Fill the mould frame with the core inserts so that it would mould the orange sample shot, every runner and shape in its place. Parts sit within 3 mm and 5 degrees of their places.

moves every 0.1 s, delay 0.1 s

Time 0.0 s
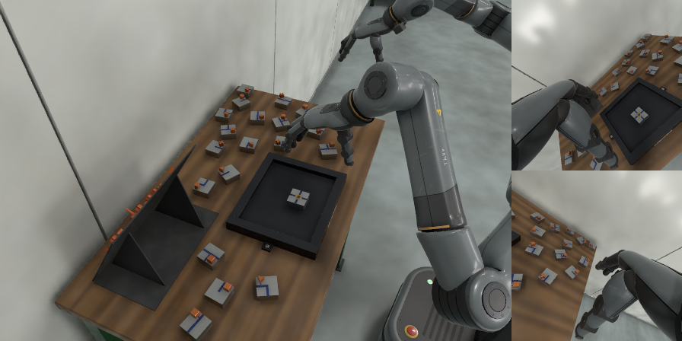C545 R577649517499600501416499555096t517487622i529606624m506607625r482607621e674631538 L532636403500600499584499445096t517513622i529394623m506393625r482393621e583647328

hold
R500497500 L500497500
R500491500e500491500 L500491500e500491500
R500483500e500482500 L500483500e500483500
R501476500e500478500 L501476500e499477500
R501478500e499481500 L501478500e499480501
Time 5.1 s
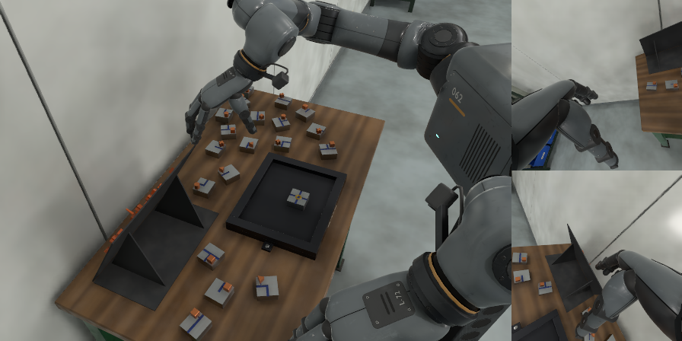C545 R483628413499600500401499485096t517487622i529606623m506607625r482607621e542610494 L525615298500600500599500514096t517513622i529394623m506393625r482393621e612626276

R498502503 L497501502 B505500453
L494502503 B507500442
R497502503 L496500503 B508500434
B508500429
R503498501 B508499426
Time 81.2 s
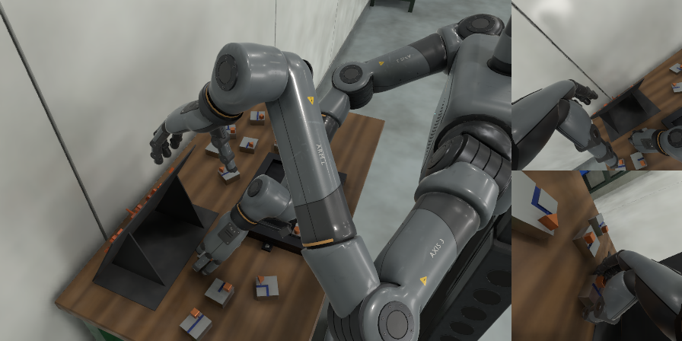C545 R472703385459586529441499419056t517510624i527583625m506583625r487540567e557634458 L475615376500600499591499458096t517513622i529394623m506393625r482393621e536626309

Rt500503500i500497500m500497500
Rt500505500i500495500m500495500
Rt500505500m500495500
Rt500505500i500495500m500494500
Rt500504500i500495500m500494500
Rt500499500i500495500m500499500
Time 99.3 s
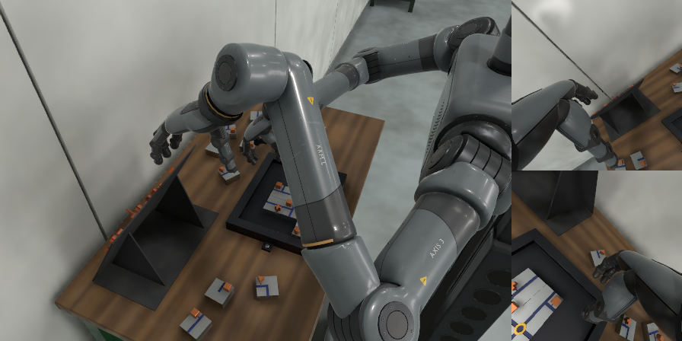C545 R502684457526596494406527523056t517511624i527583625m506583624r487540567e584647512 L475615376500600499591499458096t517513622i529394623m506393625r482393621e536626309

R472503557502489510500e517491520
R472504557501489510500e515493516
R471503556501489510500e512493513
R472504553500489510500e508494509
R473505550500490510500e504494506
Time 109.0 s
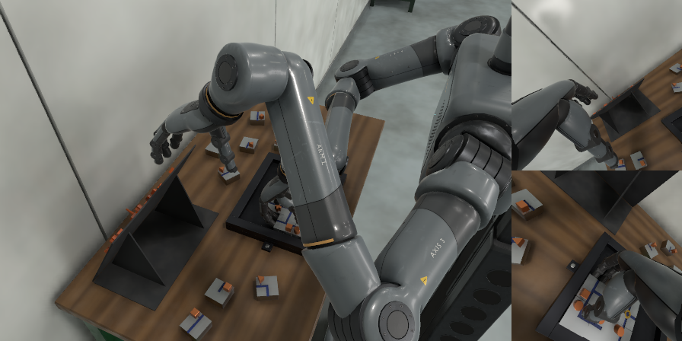C545 R517694406536592484416539538057t517512624i527585625m506585625r487540566e565646484 L475615376500600499591499458096t517513622i529394623m506393625r482393621e536626309

R502500499500500499500m500496499
Ri500497500
R502498499t500498500
R501491499i500496500e496491502
R500482500m500496500e491479505
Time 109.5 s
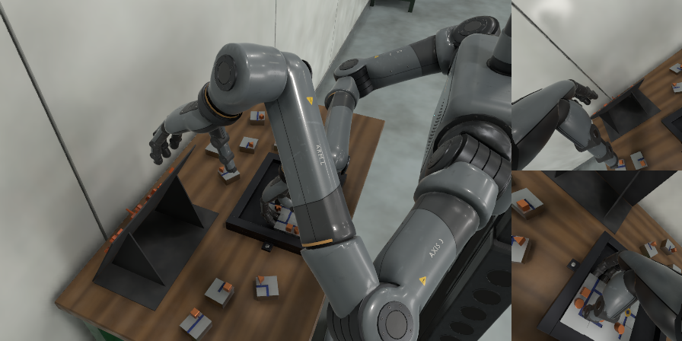C545 R517694406536592484417540538057t517511624i527585625m506585624r487540566e565644485 L475615376500600499591499458096t517513622i529394623m506393625r482393621e536626309

R498475505500501500500e489470510
R496474513501503501500i500500499m500499500e493474513
R495483526501507502500i500502500m500501500e503487520
R495494540502511503500m500502500e511496528
R495501554503515504500e517500534
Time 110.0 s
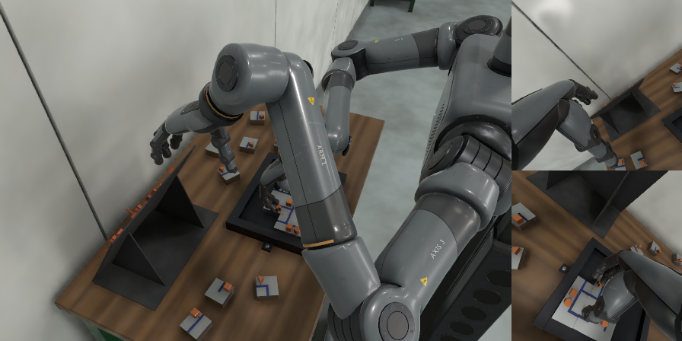C545 R516683412534593483418538543055t517510624i527582624m506581624r487540566e562635491 L475615376500600499591499458096t517513622i529394623m506393625r482393621e536626309

R494503563504518505500e522501538
R494503566504519505500e525500537
R495503567505520505500e526498535
R495503566506520505500e524497529
R494503564506519504500e523497525
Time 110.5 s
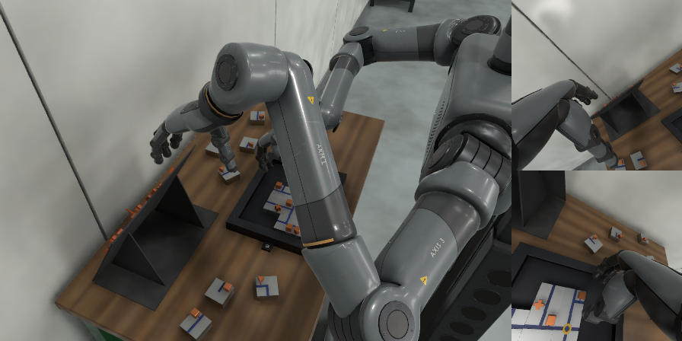C545 R512685448517597480436526572057t517510624i527583625m506583624r487540566e577634513 L475615376500600499591499458096t517513622i529394623m506393625r482393621e536626309

R493502565506519503500e521495521
R493501565506519503500e519494518
R492501565506519503500e517495515
R492501565507519502500e513494512
R491501565507519502500e510494509
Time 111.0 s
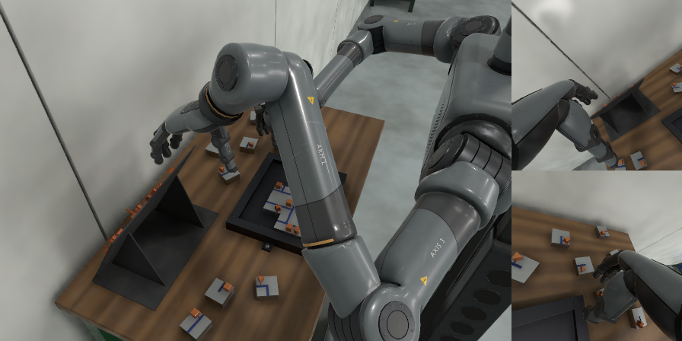C545 R508686483505599487465514593057t517510624i527583625m506583624r487540566e587632522 L475615376500600499591499458096t517513622i529394623m506393625r482393621e536626309

R491501565507519502500e506495506
R491502562507519501500e503496503
R491504558507517501500e497498499
R492510547506514500500e497501497
R495516533504510500500
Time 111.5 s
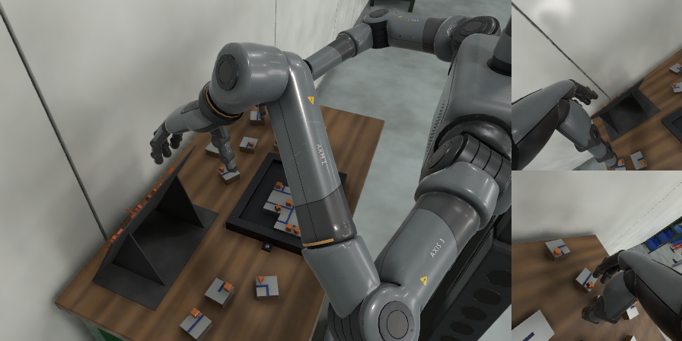C545 R503687516501600498498502600057t517510624i527583625m506583624r487540566e587630523 L475615376500600499591499458096t517513622i529394623m506393625r482393621e536626309

R497517517503505500500
R498513506502502501500
R499507501
R500503499500500500500
hold
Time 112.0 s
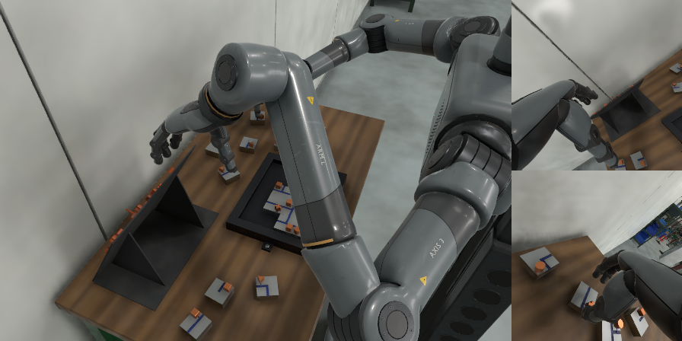C545 R501694523500600501505499600057t517510624i527583625m506583624r487540566e586633522 L475615376500600499591499458096t517513622i529394623m506393625r482393621e536626309

hold
hold
hold
R501510500
R501519500
R500520500
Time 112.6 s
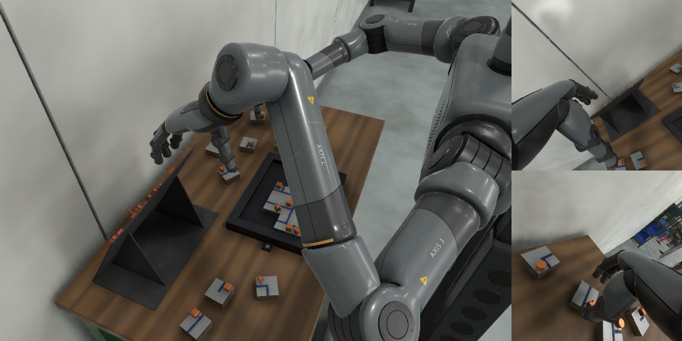C545 R501695523501600501505499600057t517510624i527583625m506583624r487540566e586633522 L475615376500600499591499458096t517513622i529394623m506393625r482393621e536626309

R498514500
R499508500
hold
hold
hold
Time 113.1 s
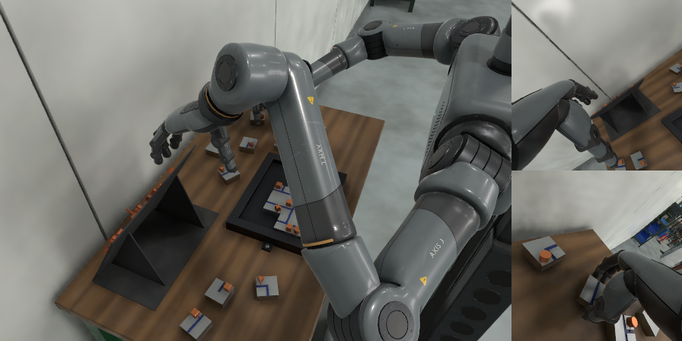C545 R501702523501600501505499600057t517510624i527583625m506583624r487540566e586636520 L475615376500600499591499458096t517513622i529394623m506393625r482393621e536626309

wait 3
R500500500
hold
hold
Rt500504500i500495500m500495500
hold
R500500500t500504500i500495500m500495500
Rt500504500i500495500m500495500
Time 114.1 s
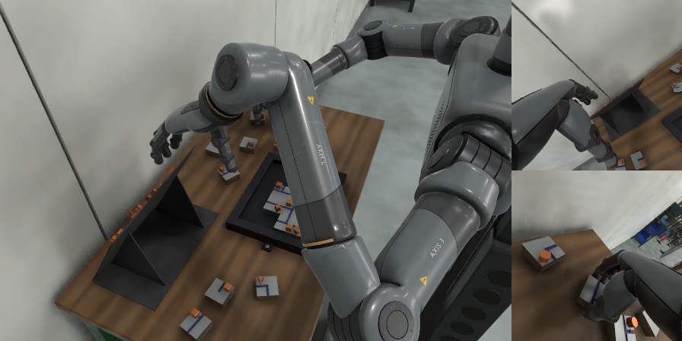C545 R501702523501600501505499600049t517513624i526578625m506578624r487540566e586636520 L475615376500600499591499458096t517513622i529394623m506393625r482393621e536626309

Rt500504500i500495500m500495500
Rt500499500i499495500m500495500
Rt501507499m500497499
Rt502523495i499490498m500491497r500501498
Rt503538489i499483496m500484495r500500497
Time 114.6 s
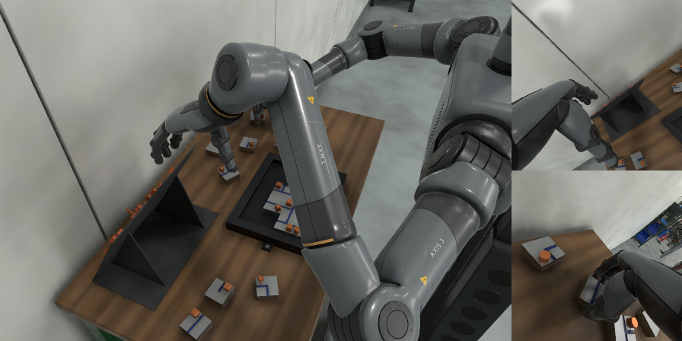C545 R501702523501600501505499600043t517515624i526574625m506575624r487540566e586636520 L475615376500600499591499458096t517513622i529394623m506393625r482393621e536626309

Rt504541487i498480495m500482494
Rt504542486i498478494m500479493r500500497
Rr500500497
R500499500r500500497
R500498500t505542486i498478494r500500497
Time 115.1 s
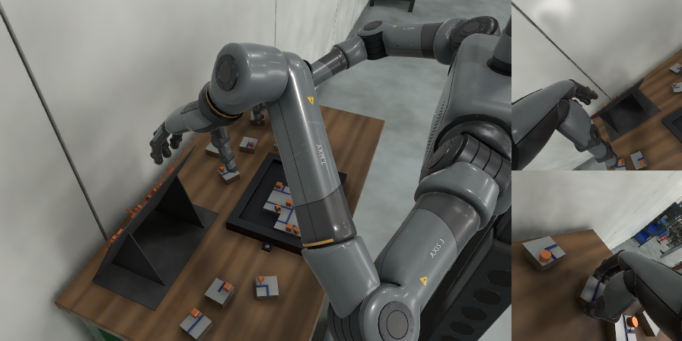C545 R501702522501600501505499600041t516517624i526574625m506574624r487540561e585636520 L475615376500600499591499458096t517513622i529394623m506393625r482393621e536626309

R500492499
R500483497500499500500r500501497
R499472490500497501500e501487506
R499463479500493501500e501483507
R499464464500489500500r500501499e498487503
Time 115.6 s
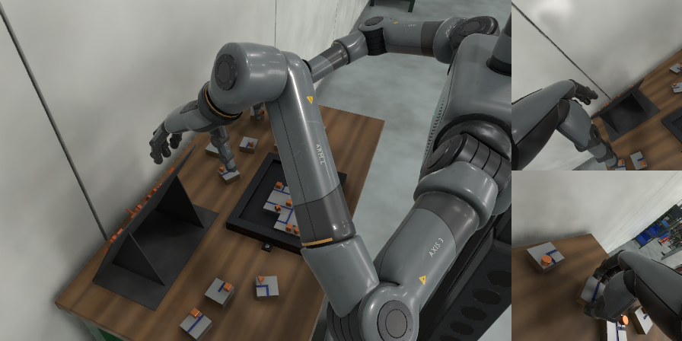C545 R501692518500600501500499600041t516517624i526574625m506574624r487541557e586632522 L475615377500600499591499458096t517513622i529394623m506393625r482393621e536626309

R499474450500485499500e494493498
R499486440500481499500e491498494
R499494435500479500500e487501490
R499498435500480500500e485503487
R498498435500480500500e483503484
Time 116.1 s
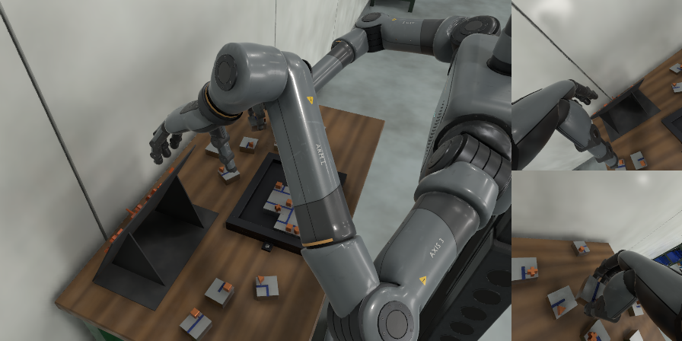C545 R500685488500600502467498594041t516517624i526574625m506574624r487542557e581631518 L475615376500600499591499458096t517513622i529394623m506393625r482393621e536626309

R499497435499480500500e482503482
R500497436499479500500e481500481
R501499436500479500500e481501479
R501499435500479500500e480502475
R500498435499480500500t506542486r500501499e480501473
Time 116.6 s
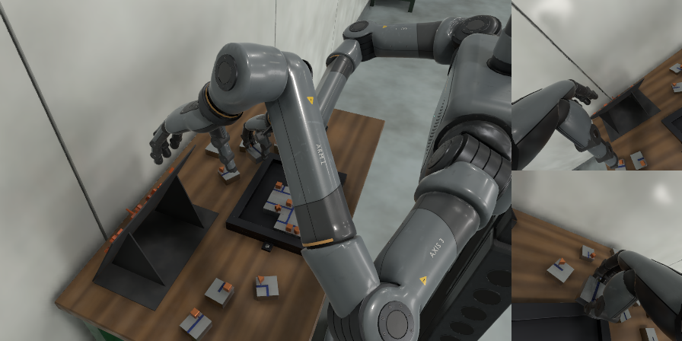C545 R500685453500600502434498575041t516517624i526574625m506574624r487542557e570632507 L475615376500600499591499458096t517513622i529394623m506393625r482393621e536626309

R500497435499480500500e480500470
R500497436500480500500e481498469
R501497438500481500500e483497468
R502499447499484500500e487498472
R502502460499487500500e491499479
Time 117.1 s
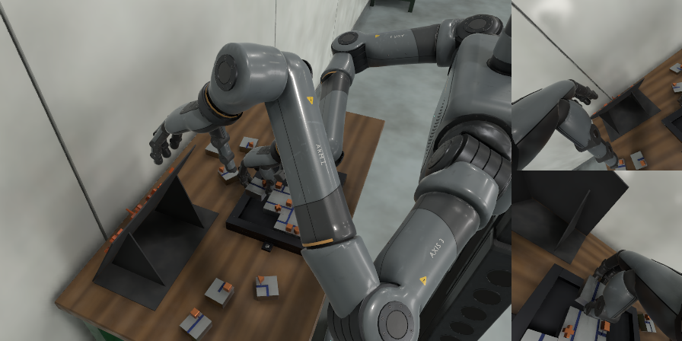C545 R500685420500600502412499548041t516517624i526574625m506574624r486543556e561631490 L475615376500600499591499458096t517513622i529394623m506393625r482393621e536626309

R501504476499492500500
R500506489499496501500
R500506497
R500503501500500500500
hold
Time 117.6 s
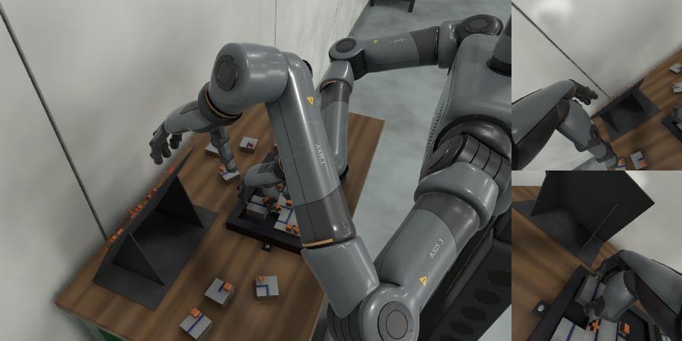C545 R500688413499600501408499540041t516517624i526574625m506574624r486543556e560632486 L475615376500600499591499458096t517513622i529394623m506393625r482393621e536626309

hold
hold
R501499500
R500501500500501500500
R500503500
R500504500
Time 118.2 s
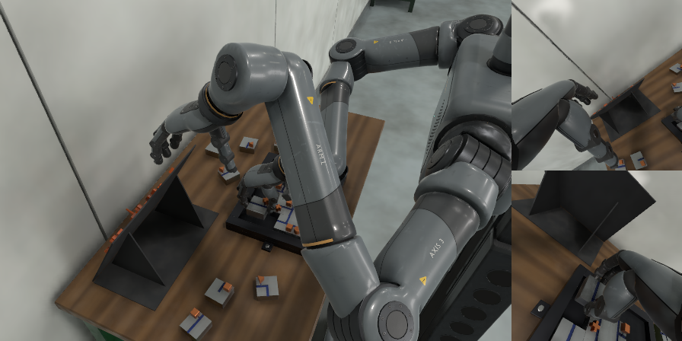C545 R500689413499600501409499541041t516517624i526574625m506574624r486543556e560633486 L475615376500600499591499458096t517513622i529394623m506393625r482393621e536626309

R501504500
R501504500
R501504500
R500505500t507542486
R500505500
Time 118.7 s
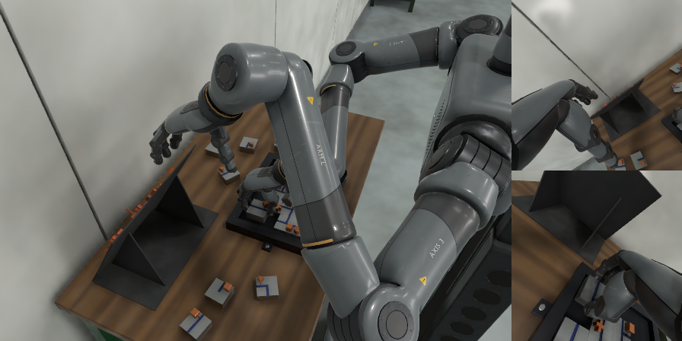C545 R500692413499600501409499541041t516517624i526574625m506574624r486543556e560634485 L475615376500600499591499458096t517513622i529394623m506393625r482393621e536626309

R501504500
R501503501
R501503501
R501504501
R501504500
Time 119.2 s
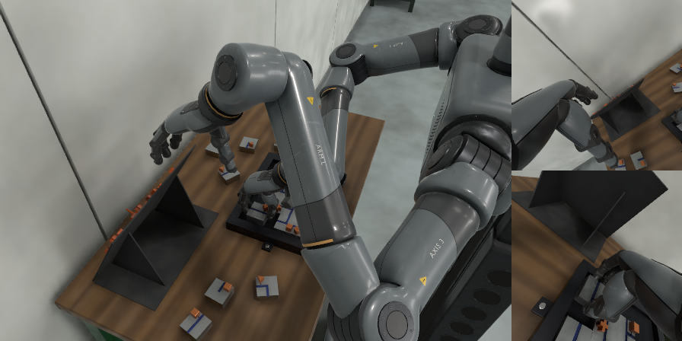C545 R500695414499600501409499541041t518516624i526574625m506574624r486543556e561636485 L475615376500600499591499458096t517513622i529394623m506393625r482393621e536626309

R501505500
R500505500
R500505500t504542486
R500504500
R501502500
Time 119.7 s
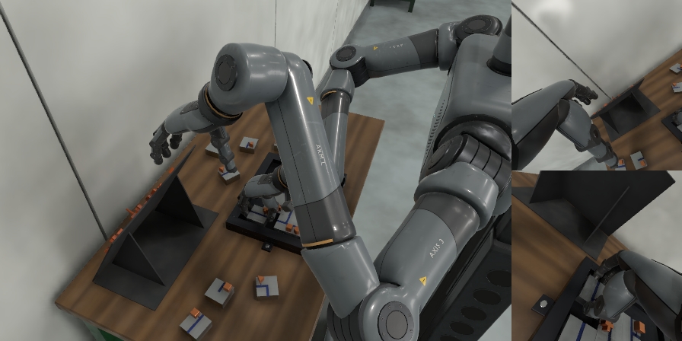C545 R500698414499600501409499541041t517516624i526574625m506574624r486543556e561637485 L475615376500600499591499458096t517513622i529394623m506393625r482393621e536626309

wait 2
Rt504538489i498480495m500482494
R500501501t501518497i499491499m500491498
Rt500499500i500501500m500500501
R500500501499500498500m500501500
R499498502495500489500t500499500i500502500m500502500e499495502
R497495502491500480500t500499500i500502500m500502499
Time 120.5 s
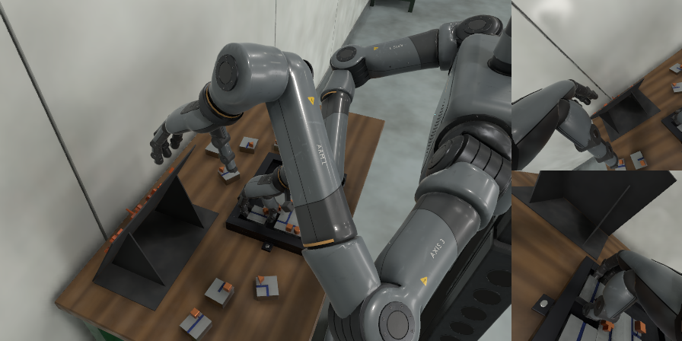C545 R500698414503600500409502541046t517514624i526576625m506576625r486543556e561636485 L475615376500600499591499458096t517513622i529394623m506393625r482393621e536626309

R497492501489500476500t500497500i500503500m500503500
R499492500489500477500t500495500i501506500m500506500r500498504
R508494496492500486500t500498500i500504500m500505500r500497506
R516497492497500494500i500502500m500504500r500498508
R518499492t500502500
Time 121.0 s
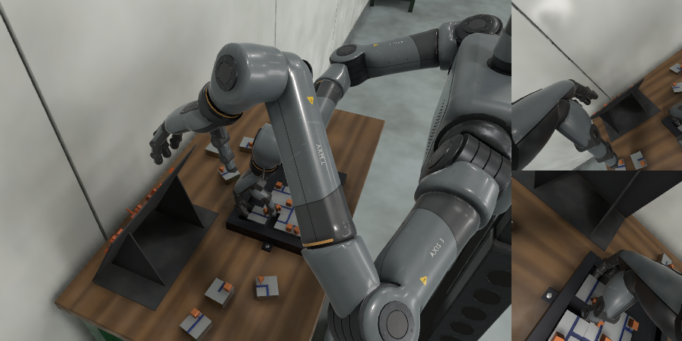C545 R501695414535592484416538538056t517510624i527583625m506582625r487541559e561636485 L475615376500600499591499458096t517513622i529394623m506393625r482393621e536626309

R514499494r500500504
R507500497i500499499m500499499r500500503
Ri500498499
R502500499i500496499m500497499
Rm500497500
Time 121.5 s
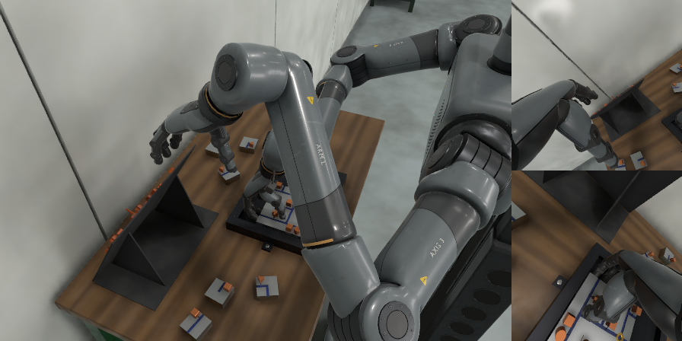C545 R506695411536592484416540538056t517512624i527584624m506585624r487540567e561637485 L475615376501600499591499458096t517513622i529394623m506393625r482393621e536626309

Ri500496500
Ri500495500m500496500 Lr500502500
Rm500495500 Lr502520501
Ri499494501 Lr504551488
Rm500495500 Lr505562459
Ri499493500m500495499 Lr503543450
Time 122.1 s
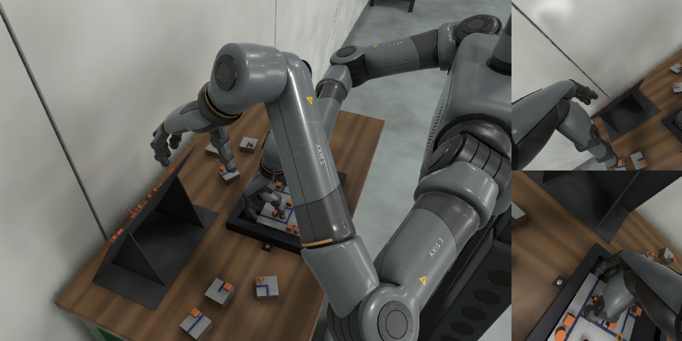C545 R506695411536592484416540538056t517512624i527584625m506584625r487540567e561637485 L475615376501600499591499458096t517513622i529394623m506393625r485431616e536626309

Rm500494500
Lr500502485
Ri499493500 Lr500501494
R503498499m500495499 L502500500t500497501i500502501m500503500r500499495
R503489500 L505505499500503500500t500492502i499508501m500508500
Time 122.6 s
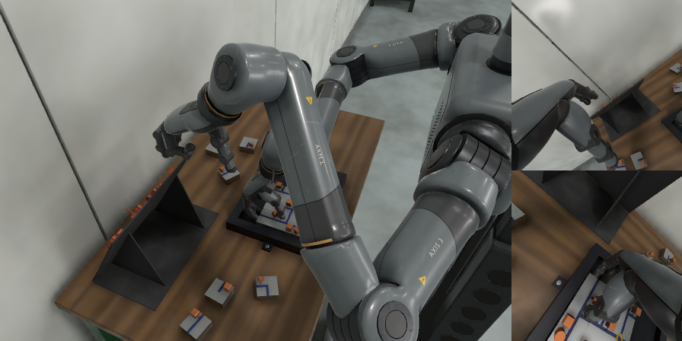C545 R506695411536592484416539538055t517512624i527583625m506583625r487540567e561637485 L475615376501600499591499458096t517513622i529394624m506393625r487461569e536626309

R504478502499500500500m500494499e498489507 L508514497500506500500t500488502i499511501m500512500
R508465511499501501500i499493499 L514528495500512500500t500489501i499512500m500512500
R512458524500502501500i500500499m500498500 L519542493500518500500t500489500i499511500m500512500
R517459538500503502500i500504500m500502500 L522552492500523500500t500491499i499511500m500512500
R521464548500503502500m500503500 L524557491500525500500t500491500i500505500m500505500
